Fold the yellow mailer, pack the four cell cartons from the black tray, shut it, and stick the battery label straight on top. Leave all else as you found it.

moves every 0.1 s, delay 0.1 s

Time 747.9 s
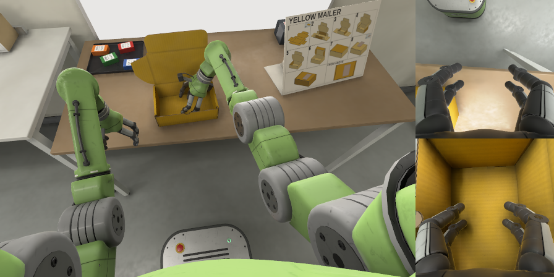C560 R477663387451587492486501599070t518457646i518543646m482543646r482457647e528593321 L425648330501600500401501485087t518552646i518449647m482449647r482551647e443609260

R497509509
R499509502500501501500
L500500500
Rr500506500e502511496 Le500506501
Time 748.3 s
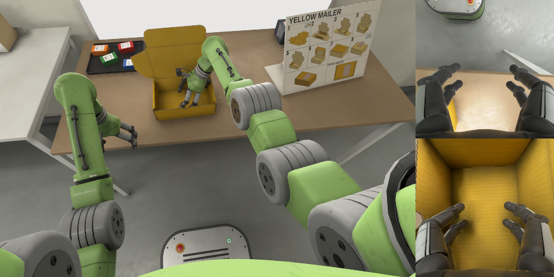C560 R475663391451587494488500599070t518457646i518543646m482545647r482460646e527591323 L424649330501600500401501485088t518552646i518448647m482448647r482552646e443609259

hold
Rm500503501r500503501
R501509497499500500500m500501501r500501501
Rm500500501r500500501
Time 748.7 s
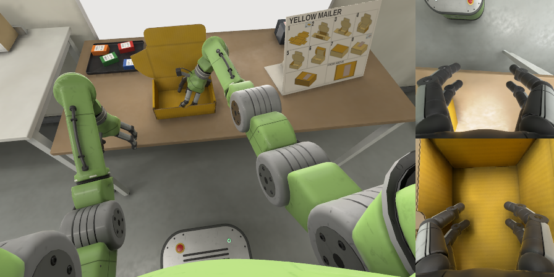C560 R475663391450587495488499599070t518457646i518543646m482549647r482462646e527592322 L424649330501600499401500485088t518552646i518448647m482448647r482552646e443610259

Rm500498500r500499501
Rm500497500r500498501
Rm500496500r500497501
Rm500495500r500497501
Rm500494500r500496501
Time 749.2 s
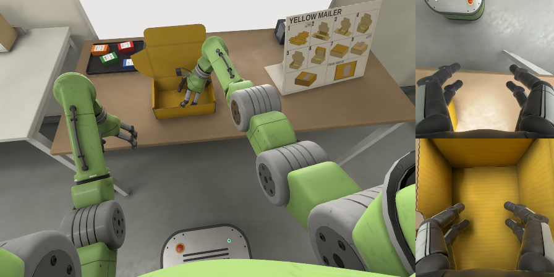C560 R475663391451587495488499599070t518457646i518543646m482548647r482461646e527592322 L424649330501600499401500485088t518552646i518448647m482448647r482552646e443610259

Rr500495501 L501499499
Rm500493500
Rm500492501r500494501
Rm500491501r500493501
R502507494m500490501e501506498 L500498500e500498500
R502501494r500492501e501499497 L500492500e500493500
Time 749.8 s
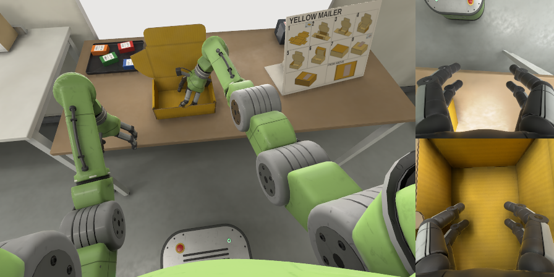C560 R475663391450587495488499599070t518457646i518543646m482547647r482460647e527592322 L424649329501600499401500485088t518552646i518448647m482448647r482552646e443610259

R502492494m500491500e501491499 L500484499e500486501
R501481496m500493499r500494500e500483500 L501477499e500480501
R500475498m500501499r500501499e500479501 L501476499e500478501
R501476498m500505500r500504499e500477501 L501477498e500478501
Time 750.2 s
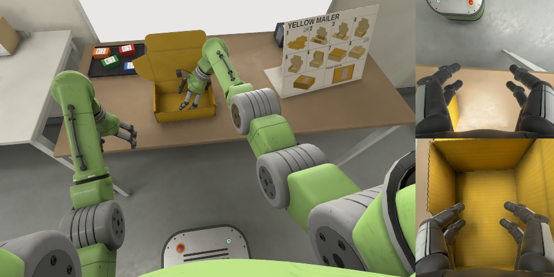C560 R475664390451587494488500599070t518457646i518543646m482537647r482453647e527595320 L424647329501600499401500485088t518552646i518448647m482448647r482552646e444610258

R501478498e500477502 L500478499e500479501
R501479499m500504500e500477502 L500479499e500479501
R501479499e500478501 L501479499e500480501
R501479499e500479501 L501479499e500480501
